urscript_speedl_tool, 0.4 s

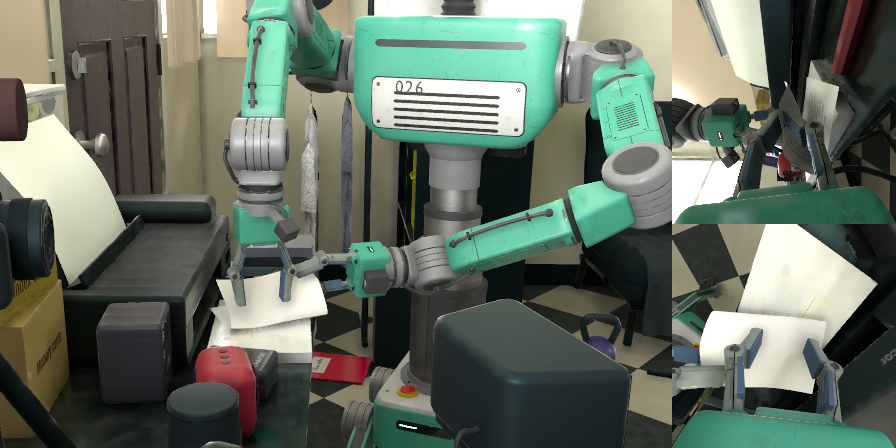R -101 390 1052, 0 100 0, -95 0 -31, 52. L -49 384 1121, -95 0 -30, -7 98 21, 3. Base. Camera 448, 0 26 97, 100 -1 0

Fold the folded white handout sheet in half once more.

speedl(in_tool([-0.011, 0.003, 0.027, 0.00, 0.01, -0.15]), a=5) # right
rq_move(140) # right
speedl(in_tool([0.024, 0.035, 0.013, -0.19, -0.19, 0.15]), a=5) # left
rq_move(253) # left
set_base([0.000, 0.000, 0.000])
